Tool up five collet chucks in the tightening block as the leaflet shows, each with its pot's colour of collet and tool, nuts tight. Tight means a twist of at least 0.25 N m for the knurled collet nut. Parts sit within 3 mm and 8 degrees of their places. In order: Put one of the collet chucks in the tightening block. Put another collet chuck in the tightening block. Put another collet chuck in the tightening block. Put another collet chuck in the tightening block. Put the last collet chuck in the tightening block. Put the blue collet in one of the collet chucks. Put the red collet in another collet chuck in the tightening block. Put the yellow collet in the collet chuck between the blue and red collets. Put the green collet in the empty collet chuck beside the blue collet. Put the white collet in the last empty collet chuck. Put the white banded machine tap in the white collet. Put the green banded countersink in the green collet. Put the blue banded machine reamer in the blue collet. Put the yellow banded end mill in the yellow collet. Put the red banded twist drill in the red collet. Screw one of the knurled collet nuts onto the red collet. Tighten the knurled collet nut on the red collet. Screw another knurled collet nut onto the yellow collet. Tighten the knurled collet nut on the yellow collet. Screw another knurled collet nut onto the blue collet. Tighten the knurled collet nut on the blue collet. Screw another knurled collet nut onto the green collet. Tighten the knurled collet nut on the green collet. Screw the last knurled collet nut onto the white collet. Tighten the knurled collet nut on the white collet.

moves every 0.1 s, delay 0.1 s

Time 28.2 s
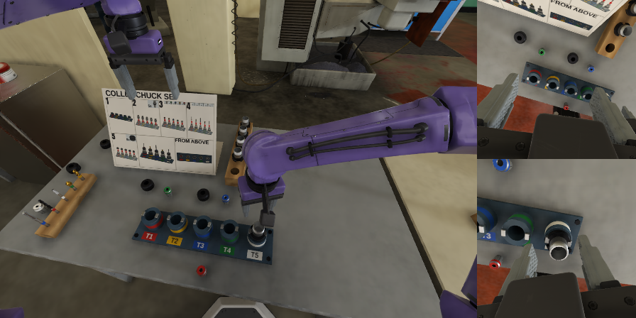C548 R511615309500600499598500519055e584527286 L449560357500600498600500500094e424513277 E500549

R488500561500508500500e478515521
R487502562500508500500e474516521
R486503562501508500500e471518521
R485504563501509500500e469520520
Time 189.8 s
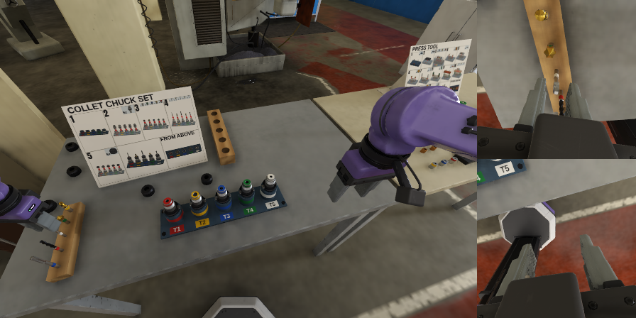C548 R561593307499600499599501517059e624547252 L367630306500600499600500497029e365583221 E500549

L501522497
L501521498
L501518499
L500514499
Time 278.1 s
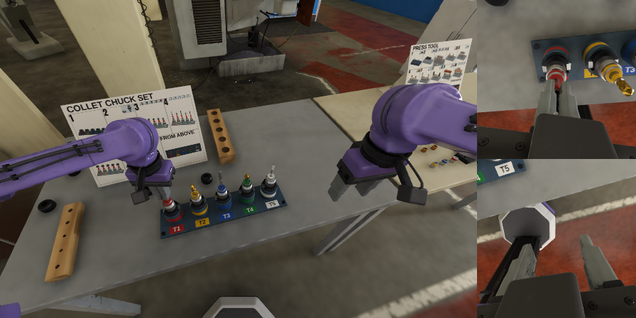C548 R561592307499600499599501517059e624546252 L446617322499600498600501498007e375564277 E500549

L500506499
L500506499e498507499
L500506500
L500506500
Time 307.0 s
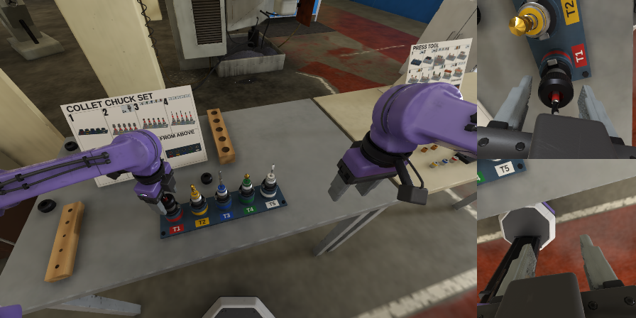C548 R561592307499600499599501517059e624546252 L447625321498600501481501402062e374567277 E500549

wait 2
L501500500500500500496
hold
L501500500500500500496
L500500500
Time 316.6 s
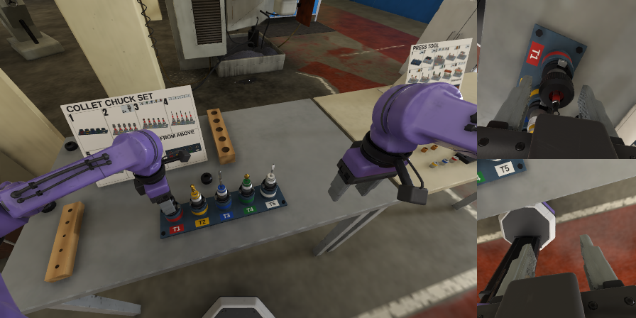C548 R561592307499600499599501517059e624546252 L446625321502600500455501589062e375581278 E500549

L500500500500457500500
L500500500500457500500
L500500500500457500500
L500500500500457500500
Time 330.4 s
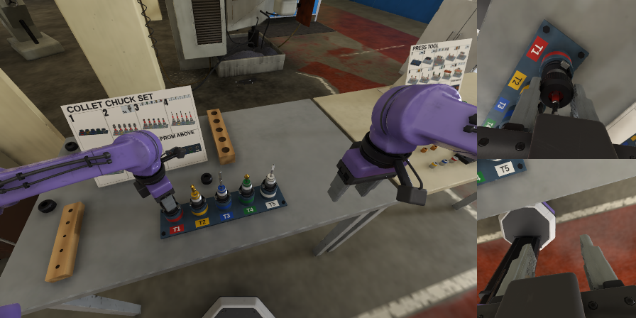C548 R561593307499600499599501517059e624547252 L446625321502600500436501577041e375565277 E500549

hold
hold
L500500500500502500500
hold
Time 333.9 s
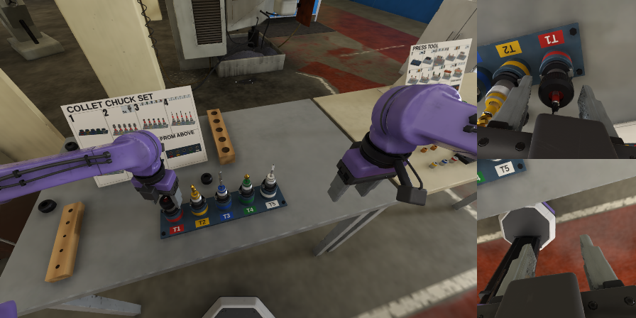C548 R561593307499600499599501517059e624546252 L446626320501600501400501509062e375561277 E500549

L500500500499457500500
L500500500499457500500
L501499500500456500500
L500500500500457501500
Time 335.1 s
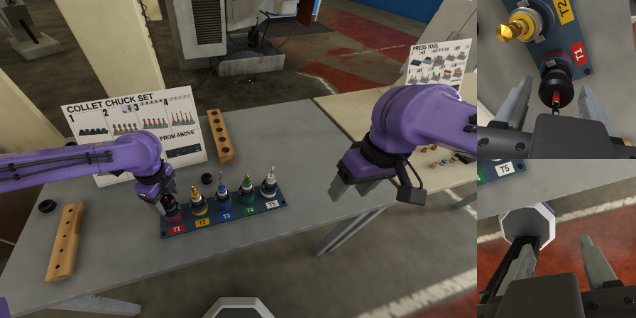C548 R561593307499600499599501517059e624546252 L447625321499600501474501403062e377552276 E500549

L500500500499457500500
L500500500499456500500
L499500500500456500500
L500500500500463500500
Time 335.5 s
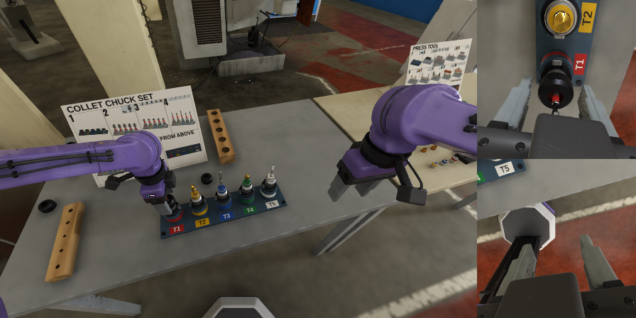C548 R561593307499600499599501517059e624546252 L447626321499600500520500402062e379548276 E500549

L500499500500476500500
hold
hold
hold
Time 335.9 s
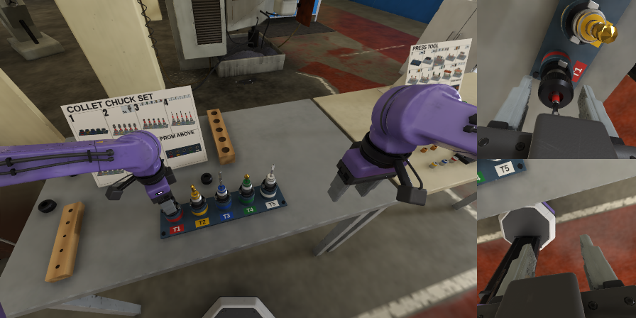C548 R561593307499600499599501517059e624546252 L447625321499600500550500414062e380545276 E500549

hold
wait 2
L500501499500501500496
L501501499
L500500499500500500496
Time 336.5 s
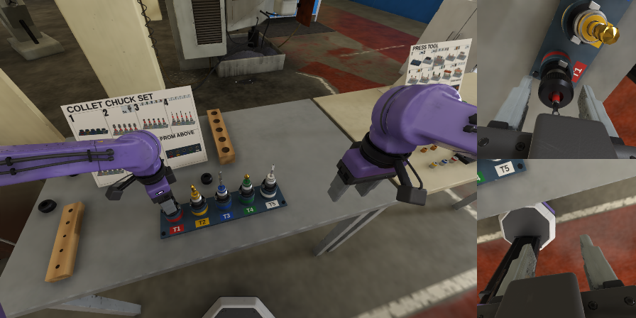C548 R561593307499600499599501517059e624546252 L447625321499600499551500414057e380545276 E500549

hold
L499499500500500500496
L499500500500500500500
L499500500500500500496
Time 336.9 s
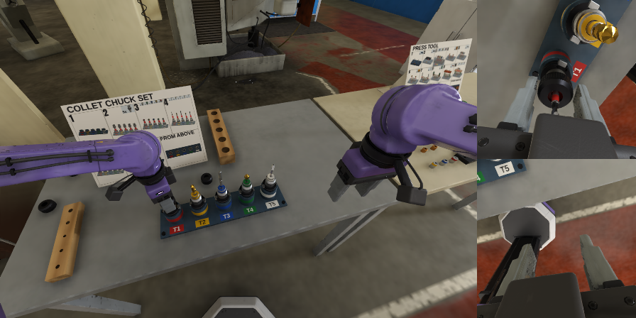C548 R561593307499600499599501517059e624547252 L447625321499600499551500414049e380545275 E500549

hold
L500500500500500500496
hold
L500500500500500500496
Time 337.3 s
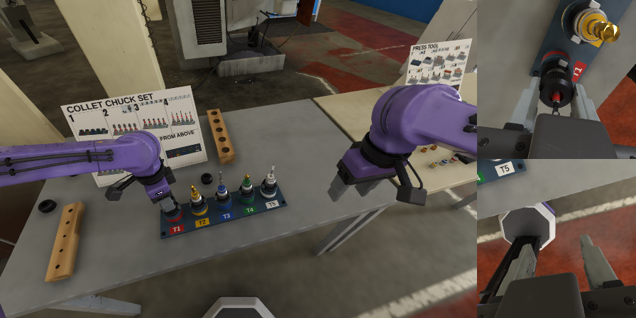C548 R561593307499600499599501517059e624547252 L447625321499600499551500414041e380545275 E500549

hold
L500500500500500500496
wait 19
L500500500500508500500
L500500500500523500500
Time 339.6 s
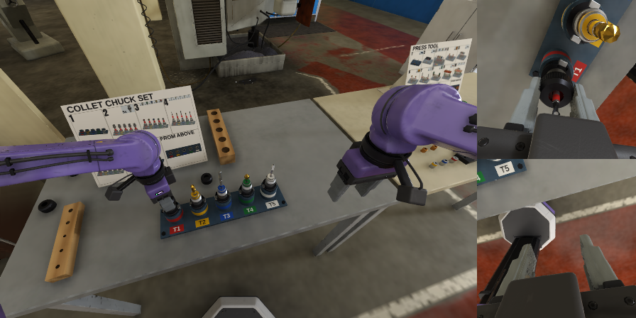C548 R561593307499600499599501517059e624547252 L447625321499600499551500414041e380545275 E500549

L500500500500537500500
L500500500500546500500
L500500500500550500500
L500500500501551500500
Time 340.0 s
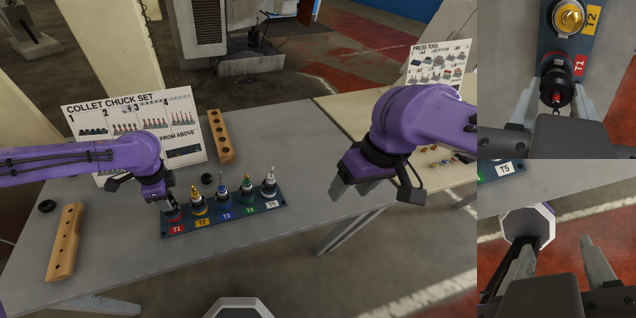C548 R561593307499600499599501517059e624546252 L447625321499600500516500401041e379547276 E500549

L500500500501552500500
L501500500500551500500
L501500500500552500500
L501500500500551499500
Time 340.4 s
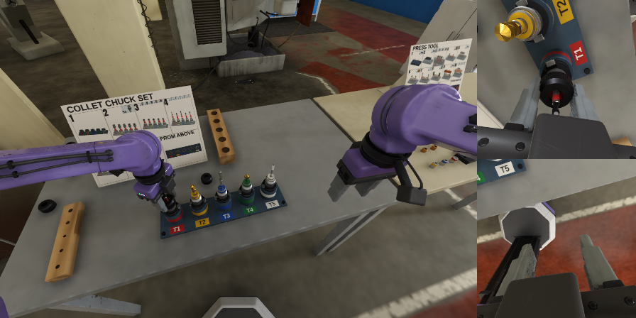C548 R561593307499600499599501517059e624547252 L447625321499600501468500405041e379549276 E500549

L500500500500552499500
L500500500500551499500
L500500500500552499500
L500500500501551499500
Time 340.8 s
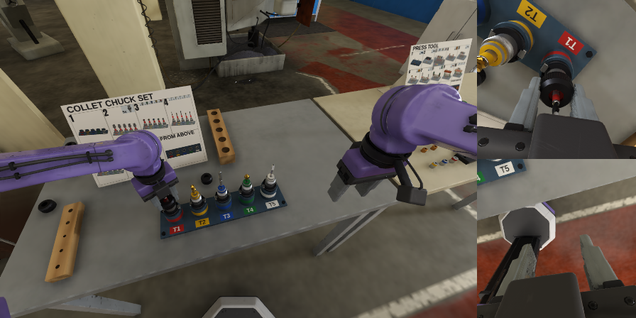C548 R561593307499600499599501517059e624546252 L446626320499600501423500436041e378552276 E500549

L500500500501552499500
L500500500501551500500
L500500500500552500500
L501500500500552500500
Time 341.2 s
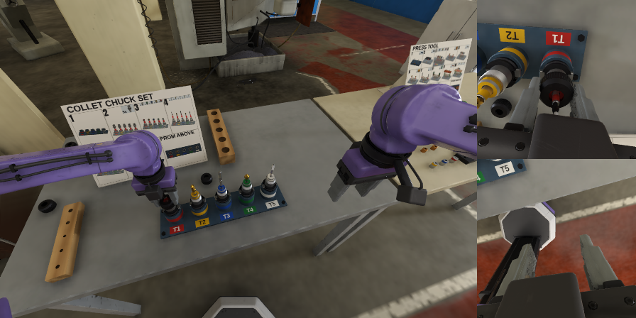C548 R561593307499600499599501517059e624547252 L446626320500600501400501492041e377554276 E500549

L500500500500552499500
L500500500500551499500
L500500500500551499500
L500500500500551500500
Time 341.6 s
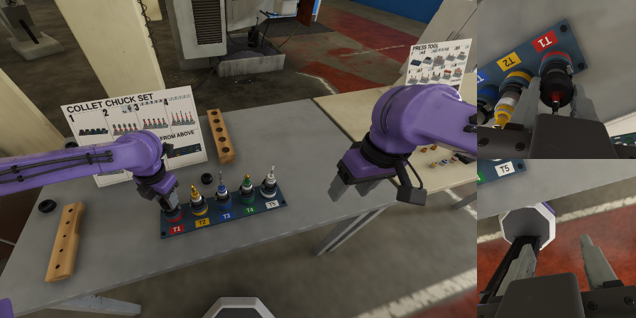C548 R561593307499600499599501517059e624547252 L446626321501600501411501546041e377556277 E500549

L500500500500552500500
L500500500500552499500
L500500500500543499500
L500500500500528499500
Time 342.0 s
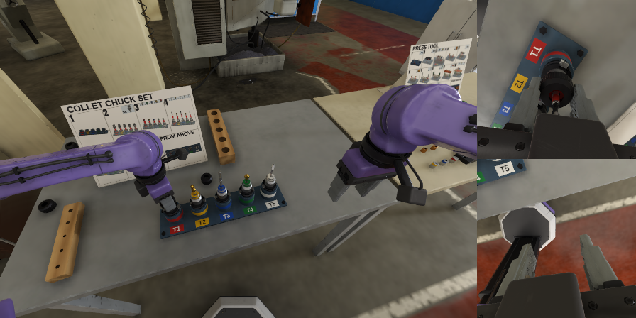C548 R561593307499600499599501517059e624547252 L445626321501600500449501586041e376558277 E500549

L500500500500514500500
hold
hold
hold
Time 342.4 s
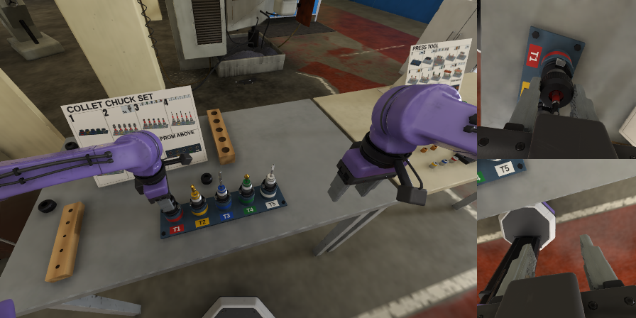C548 R561593307499600499599501517059e624547252 L445626321501600500465501594041e376559277 E500549

hold
L500500500500500500521
hold
hold
hold
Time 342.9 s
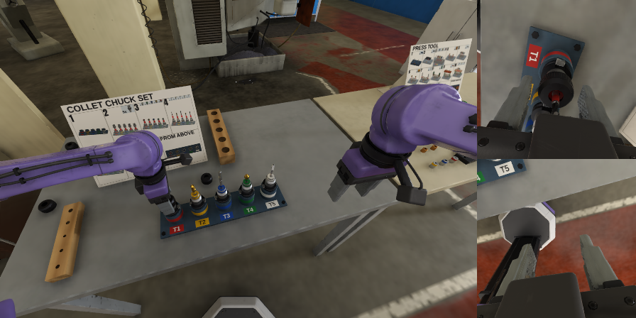C548 R561593307499600499599501517059e624547252 L446626321501600500465500594062e376558277 E500549

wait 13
L500500500500493500500
L500500500500481500500
L500500500500469500500
L500500500500461500500
L499499500500458500500
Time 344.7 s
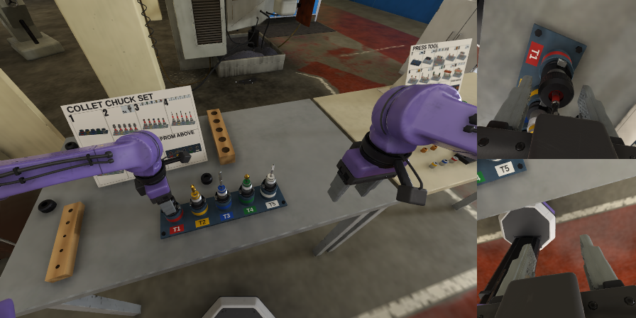C548 R561593307499600499599501517059e624547252 L446626321501600500451501587062e376558277 E500549

L499500499500457500500
L500500499500457500500
L500500499500457500500
L501500500500457500500
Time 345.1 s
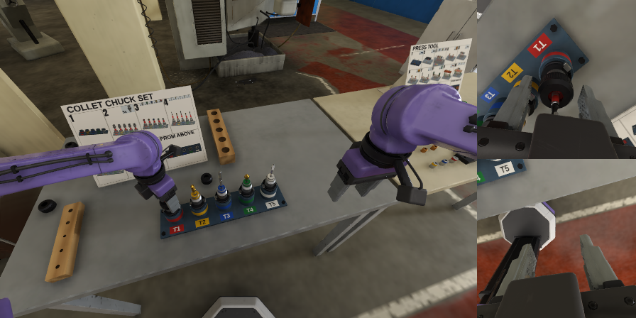C548 R561593307499600499599501517059e624546252 L446626320501600501418501557062e377555277 E500549

L500499500500457500500
L500500500500456500500
L500500500500456500500
L500500500500457500500
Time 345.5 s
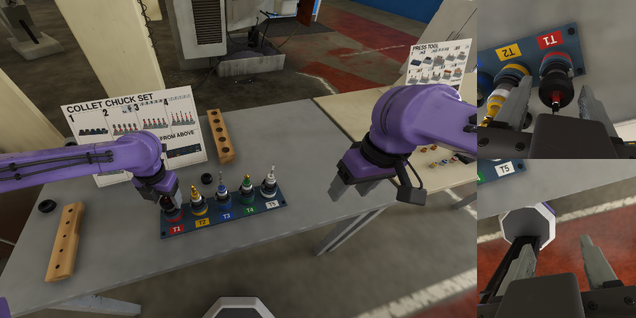C548 R561593307499600499599501517059e624546252 L446626320501600501402501520062e378552276 E500549

L500500500500457500500
L499499500499457500500
L500500500499457500500
L500499500500457500500
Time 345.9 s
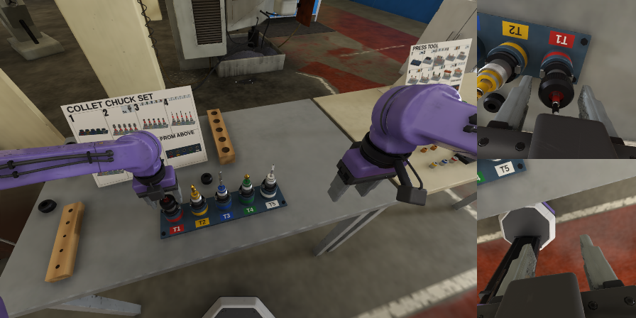C548 R561593307499600499599501517059e624546252 L446626320500600501405501468062e379548276 E500549

L500500500500457501500
L500500500500457501500
L500500500500457500500
L500500500500457500500
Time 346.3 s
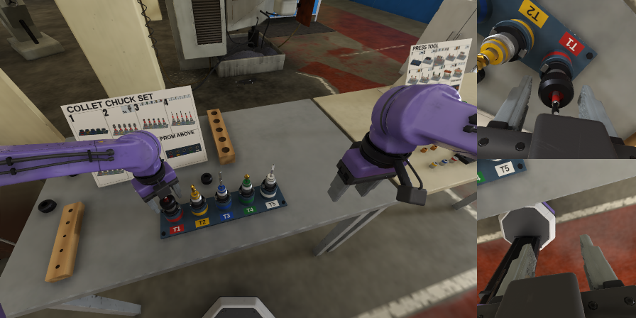C548 R561593307499600499599501517059e624546252 L446626320499600501430500429062e381544276 E500549

L500500500500457500500
L500499500500457500500
L501499500500457500500
L500500500499457500500
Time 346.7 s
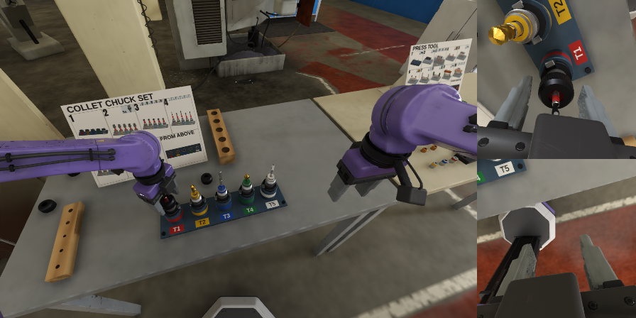C548 R561593307499600499599501517059e624546252 L447626321499600501463500407062e383539275 E500549

L500500500499457500500
L500500500500456500500
L500500500500463500500
L499499500500476500500
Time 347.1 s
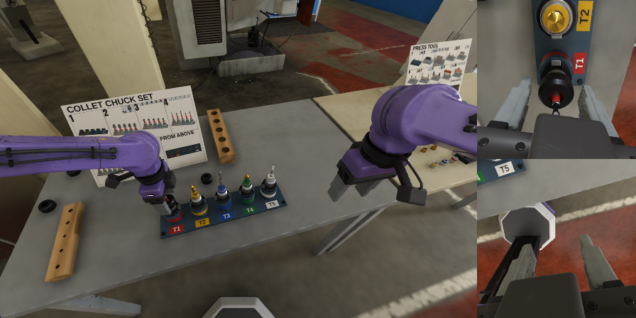C548 R561593307499600499599501517059e624546252 L447626321499600500509500400062e386534275 E500549

L499500500
L499500500500496500500
L500500500
hold
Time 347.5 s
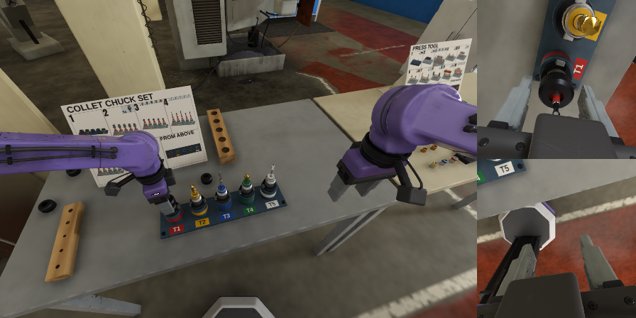C548 R561593307499600499599501517059e624546252 L447626321499600500535500406062e388531274 E500549

hold
hold
hold
L500500499500500500496
hold
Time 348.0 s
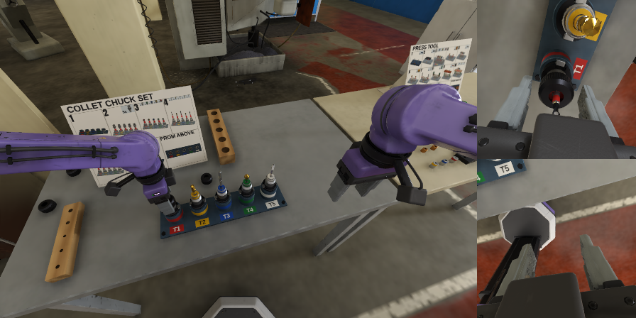C548 R561593307499600499599501517059e624546252 L447626321499600500536500407062e388531274 E500549

L500500499500500500496
L500500500
L500500500500500500496
hold
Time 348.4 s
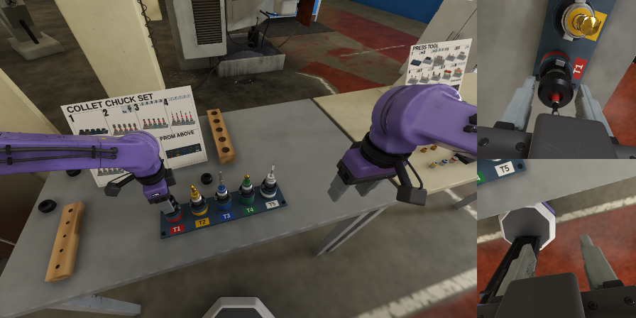C548 R561593307499600499599501517059e624547252 L447626321499600500536500407050e388531274 E500549

L500500500500500500496
hold
L500500500500500500496
hold
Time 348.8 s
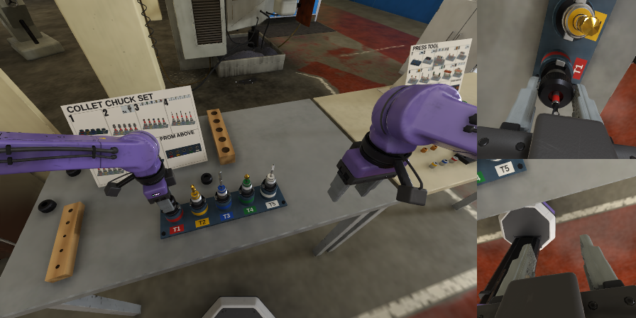C548 R561593307499600499599501517059e624547252 L447626321499600500536500407046e389531274 E500549

L500500500500500500496
hold
hold
hold
L500500500500500500496
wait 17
L500500500500509500500
L500500500500525500500
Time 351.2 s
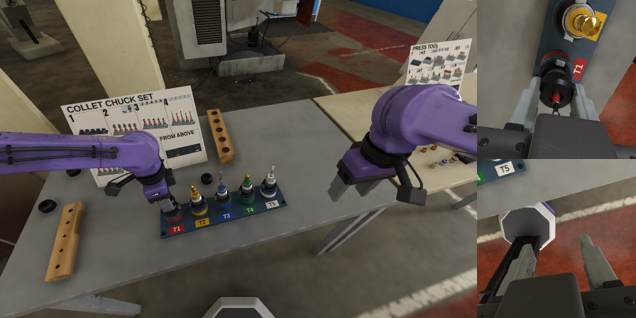C548 R561593307499600499599501517059e624547252 L447626321499600500536500407041e389531274 E500549

L500500500500541500500
L500500500500550500500
L500500500500554500500
L500500500500555500500
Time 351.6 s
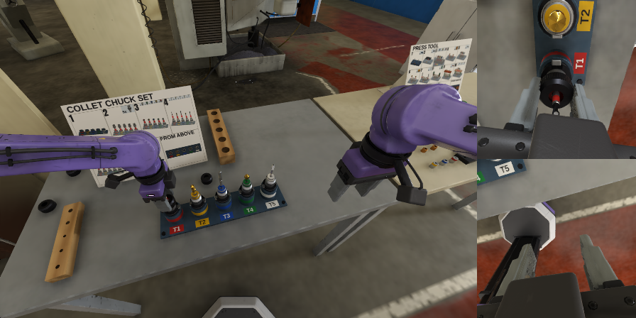C548 R561593307499600499599501517059e624546252 L447626321499600500503500400041e386534274 E500549

L500500500500556500500
L500500500500556499500
L500500500500556499500
L500500500500556499500
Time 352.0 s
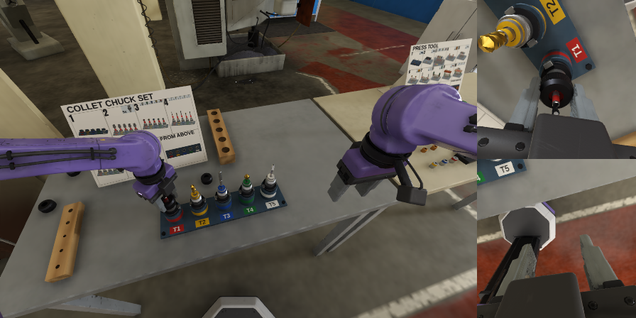C548 R561593307499600499599501517059e624546252 L447626320499600501453500412041e384539275 E500549

L500500500500556500500
L500500500500556500500
L500500500500555500500
L500500500500555499500
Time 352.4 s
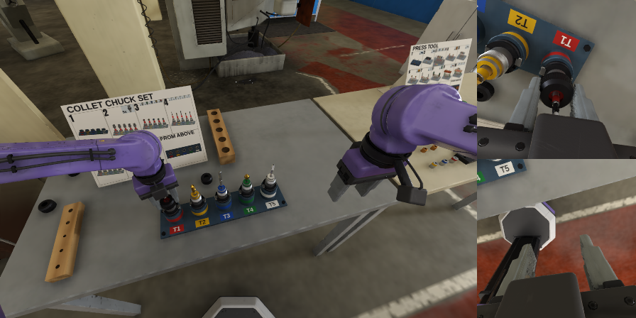C548 R561593307499600499599501517059e624547252 L446626320500600501408500461041e381543276 E500549

L500500500500556499500
L500500500500556499500
L500500500500556499500
L500500500500556499500
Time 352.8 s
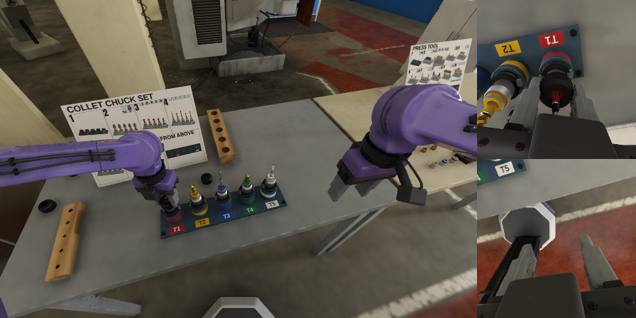C548 R561593307499600499599501517059e624547252 L446626320500600501402500519041e380547276 E500549

L500500500500556499500
L500500500500556499500
L500500500500555499500
L500500500500547500500
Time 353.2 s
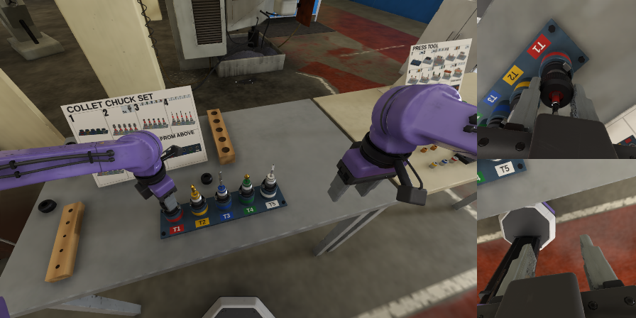C548 R561593307499600499599501517059e624547252 L445626321501600500430500571041e378550276 E500549

L500500500500531500500
hold
hold
hold
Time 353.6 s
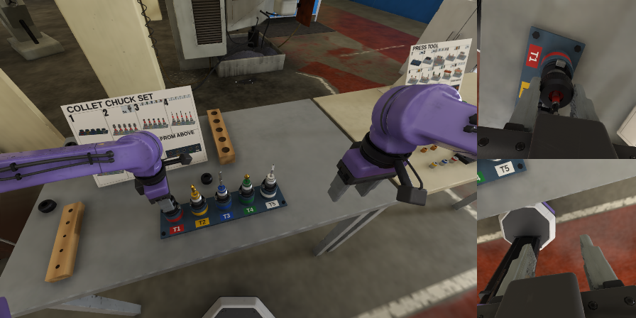C548 R561593307499600499599501517059e624547252 L445626321501600500463500593041e378552277 E500549

hold
hold
L500500500500500500521
hold
hold
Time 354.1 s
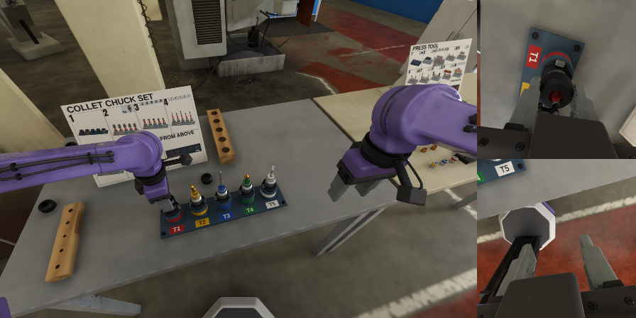C548 R561593307499600499599501517059e624547252 L445626321501600500465500594052e378552277 E500549

hold
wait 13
L500500500500493500500
L500500500500481500500
L500500500500469500500
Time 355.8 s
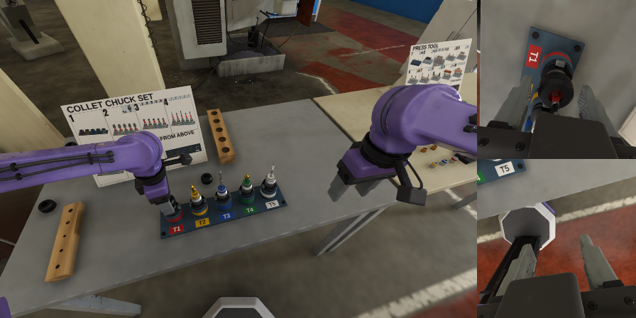C548 R561593307499600499599501517059e624547252 L445626321501600500464500593062e378552277 E500549

L500500500500461500500
L500500500500458500500
L500500500500457500500
L500499500500457500500
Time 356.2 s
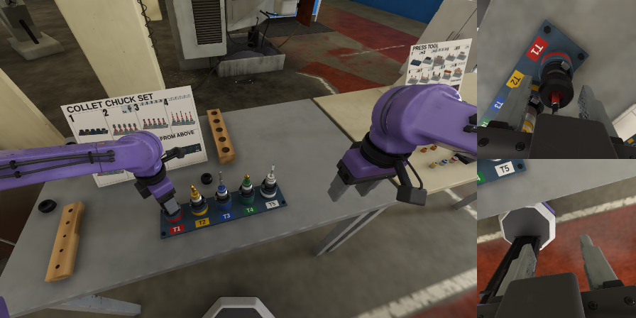C548 R561593307499600499599501517059e624546252 L445626321501600500433500574062e379549276 E500549

L500499499500457500500
L500500499500457500500
L500500499500457500500
L500500500500456500500
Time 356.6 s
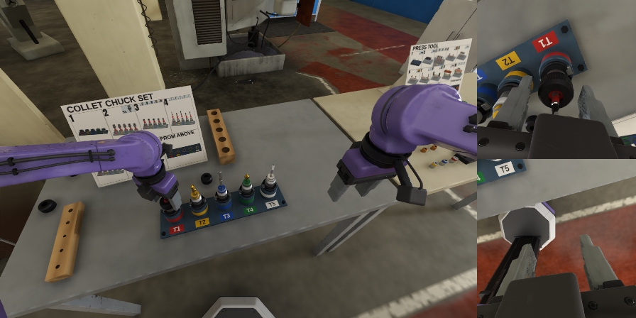C548 R561593307499600499599501517059e624546252 L446626320501600501407500537062e380546276 E500549

L500500500499456500500
L500499501500457500500
L500500500500457500500
L500500500500457501500
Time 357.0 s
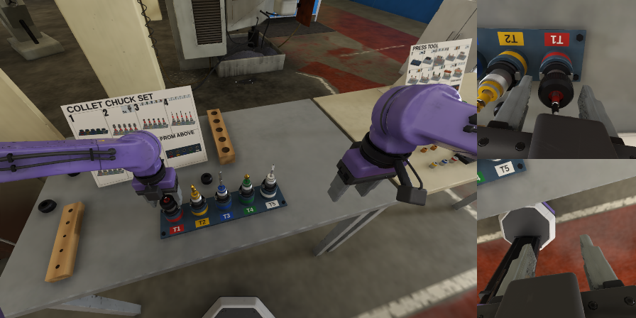C548 R561593307499600499599501517059e624546252 L446626320500600501401501485062e382541276 E500549

L500500500500457500500
L500500500500457500500
L500499500500457500500
L500500500499457500500
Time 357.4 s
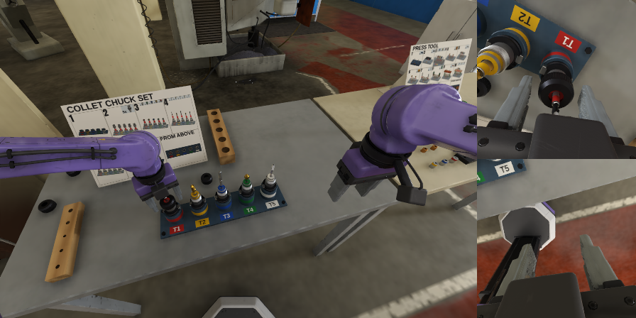C548 R561593307499600499599501517059e624546252 L446626320500600501418500442062e385536275 E500549

L500500500499457500500
L500500500500457500500
L500500500500457500500
L500499500500457500500
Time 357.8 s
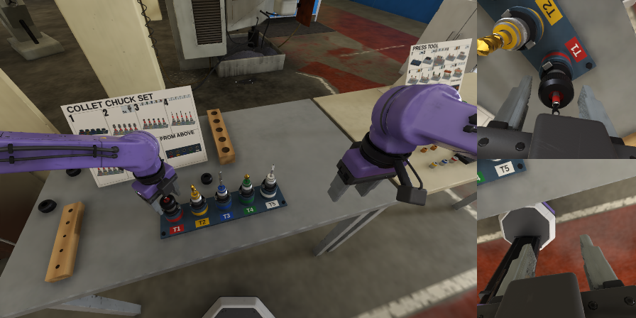C548 R561593307499600499599501517059e624546252 L447626320500600500453500412062e389531274 E500549

L500499500500457500500
L500499500500457500500
L500500500500457501500
L500500500499457500500
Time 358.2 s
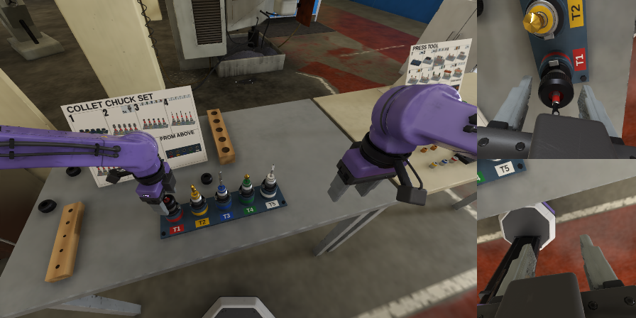C548 R561593307499600499599501517059e624546252 L447626321500600500492500400062e394525273 E500549

L500500500499464500500
L500500501500476500500
hold
L500500500
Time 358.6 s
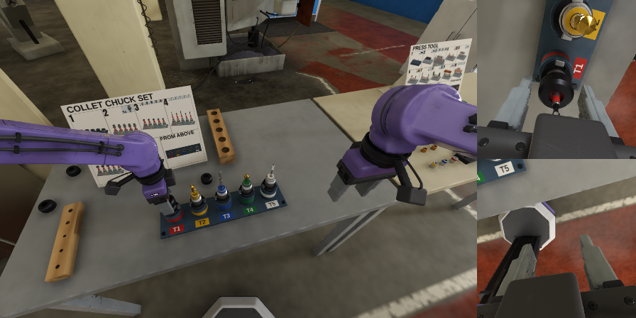C548 R561593307499600499599501517059e624546252 L447626321500600499532500405062e400520272 E500549

hold
hold
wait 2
L500500499500500500496
hold
